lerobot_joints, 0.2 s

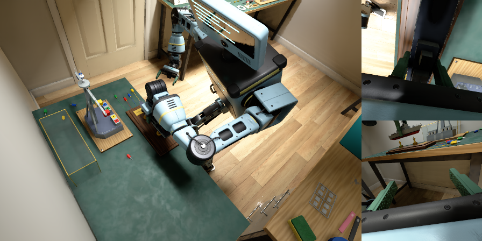R joints 96 88 -148 111 48 72 -13, 259 -345 -19, 68 73 0, 73 -68 1, 108. L joints 114 14 -81 98 -99 98 8, 473 2 92, 0 0 -100, 96 26 0, 45. Torso joints 298. Base. Camera 710 538 889, -36 -48 -80, -90 40 17
{"right_j1.pos": 96.1, "right_j2.pos": 87.6, "right_j3.pos": -147.7, "right_j4.pos": 110.6, "right_j5.pos": 48.0, "right_j6.pos": 72.0, "right_j7.pos": -13.2, "right_grip.pos": 98, "left_j1.pos": 114.0, "left_j2.pos": 13.7, "left_j3.pos": -80.6, "left_j4.pos": 98.3, "left_j5.pos": -98.6, "left_j6.pos": 97.9, "left_j7.pos": 8.4, "left_grip.pos": 41, "t1.pos": 298.5, "forward.pos": 0.0, "left.pos": 0.0, "turn_left.pos": 0.0}

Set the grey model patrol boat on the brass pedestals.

{"right_j1.pos": 96.1, "right_j2.pos": 87.6, "right_j3.pos": -147.7, "right_j4.pos": 110.6, "right_j5.pos": 48.0, "right_j6.pos": 72.0, "right_j7.pos": -13.3, "right_grip.pos": 98, "left_j1.pos": 113.8, "left_j2.pos": 13.7, "left_j3.pos": -80.8, "left_j4.pos": 98.2, "left_j5.pos": -98.8, "left_j6.pos": 97.7, "left_j7.pos": 8.3, "left_grip.pos": 36, "t1.pos": 298.5, "forward.pos": -0.1, "left.pos": 0.0, "turn_left.pos": 0.0}
